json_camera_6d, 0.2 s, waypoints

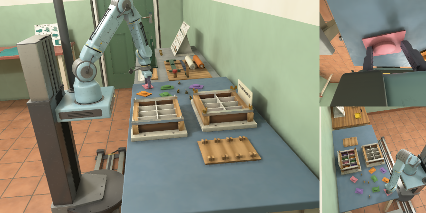R -83 -149 1864, 7 92 39, 30 35 -89, 58. Base. Camera 603, -7 -92 -39
{"arm": {"position": [-0.083, -0.149, 1.864], "rotation": [0.951, -0.180, 0.253, 0.302, 0.349, -0.887], "gripper": 0.058}, "base": [0.000, 0.000, 0.000]}

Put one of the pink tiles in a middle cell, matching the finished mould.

{"arm": {"position": [-0.083, -0.149, 1.864], "rotation": [0.951, -0.180, 0.252, 0.301, 0.349, -0.887], "gripper": 0.018}, "base": [0.000, 0.000, 0.000]}
